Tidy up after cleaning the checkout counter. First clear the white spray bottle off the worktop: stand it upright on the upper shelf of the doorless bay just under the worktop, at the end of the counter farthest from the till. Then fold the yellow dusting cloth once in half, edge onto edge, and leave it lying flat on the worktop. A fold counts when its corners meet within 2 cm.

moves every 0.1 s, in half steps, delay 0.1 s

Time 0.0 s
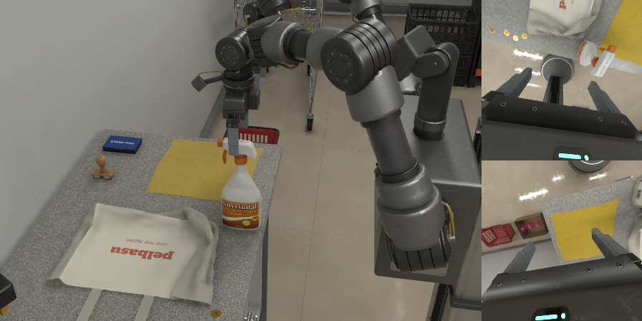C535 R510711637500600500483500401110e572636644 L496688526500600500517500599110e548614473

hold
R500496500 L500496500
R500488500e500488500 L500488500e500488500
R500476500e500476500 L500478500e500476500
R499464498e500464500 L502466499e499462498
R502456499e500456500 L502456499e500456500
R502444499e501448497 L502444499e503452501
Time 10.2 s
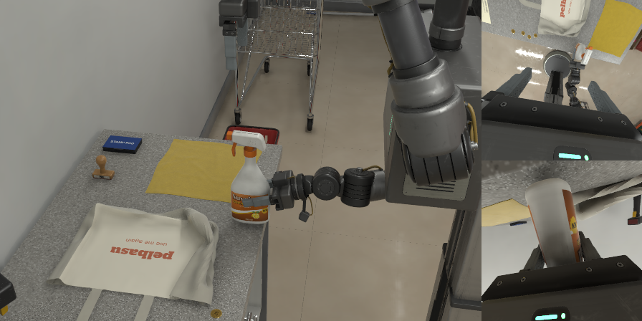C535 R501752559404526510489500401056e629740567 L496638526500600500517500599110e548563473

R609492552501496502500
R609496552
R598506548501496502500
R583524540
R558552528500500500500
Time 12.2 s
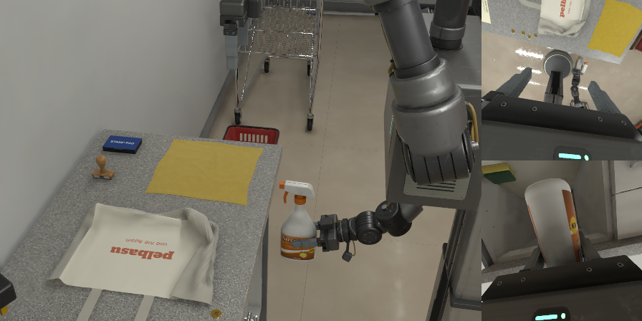C535 R534803574404526512487500401056e642737580 L497638526500600500517500599110e548563473

R502504499e499508503 L499506498e500506500
R502514499e499518503 L501516497e500518500
R502528499501500502500e499532503 L502530499e500532500
R500538500e500542500 L502542499e500542500
R500550500e496548497 L500554500e497548499
R500554500e494550496 L499558498e496550500
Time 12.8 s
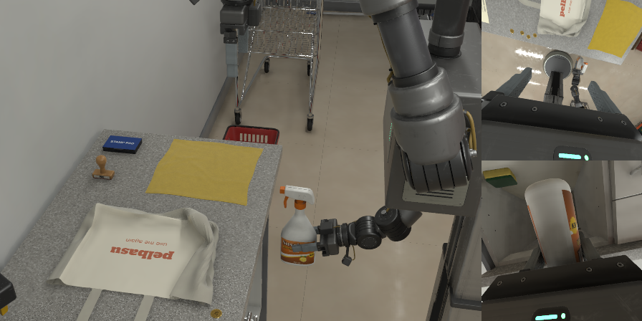C535 R534808574404526513487500401056e641742580 L496643526500600500517500599110e548568473

R502550499e497548499 L502552499e497548499
R502544499e500546500 L502546499e500546500
R502542499e502546499 L502544499e500546500
R502544499e500546500 L502546499e500546500
R502542499e503546501 L502544499e500546500
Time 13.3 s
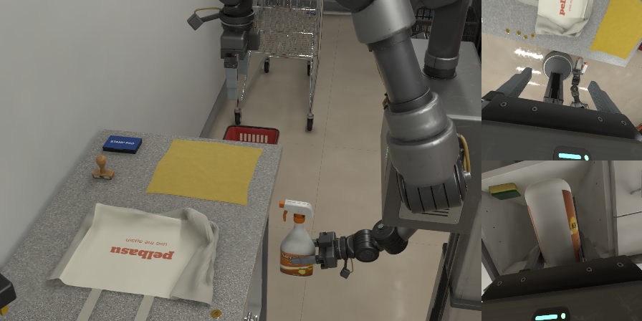C535 R534821574404526513487500401056e640753580 L496656526500600500517500599110e547579473

R500542500e503546501 L502546499e500546500
R500542500e503546501 L499544498e500546500
R502544499e502546499 L501546497e500546500
R502542499e503546501 L502544499e500546500
R502542499e503546501 L502546499e500546500
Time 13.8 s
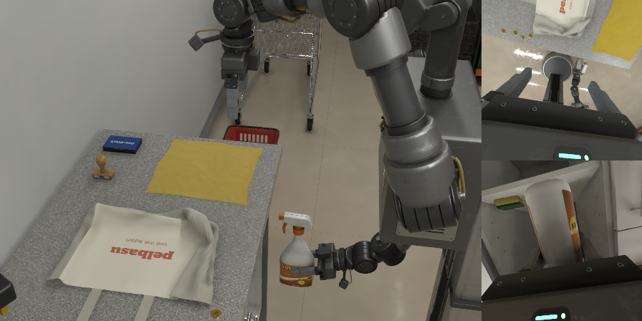C535 R534832574404526513487500401056e640765580 L496667526500600500517500599110e547590473

R500544500e501546502 L500546500e500548500
R500542500e503546501 L500546500e500546500
R500540500e503546501 L502544499e502546499
R502532499e508542503 L502536499e504544500
R502524499e510536502 L502526499e504538500
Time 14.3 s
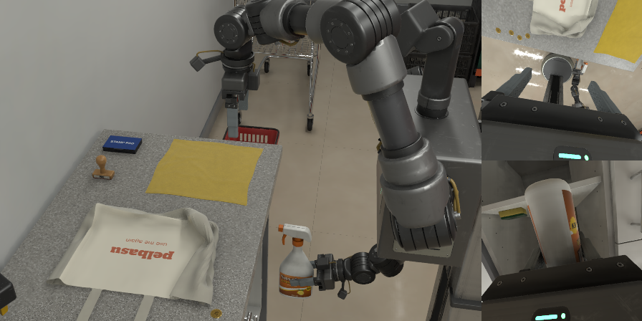C535 R534843574404526513487500401056e640776580 L496678526500600500517500599110e547602473

R502510499e505520502
hold
hold
hold
hold
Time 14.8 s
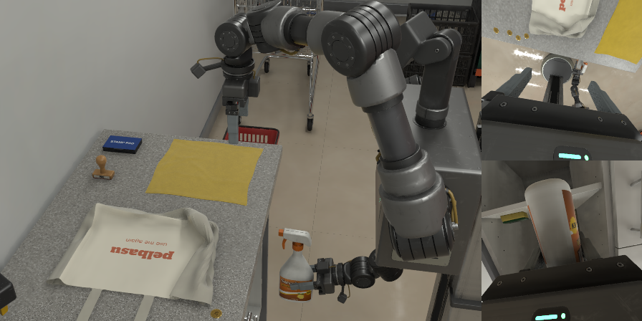C535 R534846574404526513487500401056e642780580 L496681526500600500517500599110e548606473

hold
R484498503499502503500
R463500506
R429500514500506500500
R407502518500508500500
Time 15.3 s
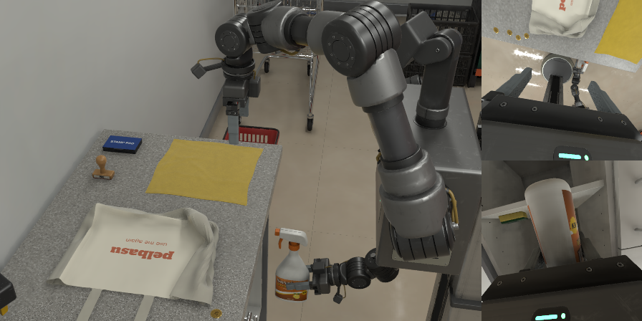C535 R530847575404525513486500401056e639781580 L497681526500600500517500599110e548606473

R388500520500508500500
R386502521498506501500
R386500521500504500500
R390502521
R390500521
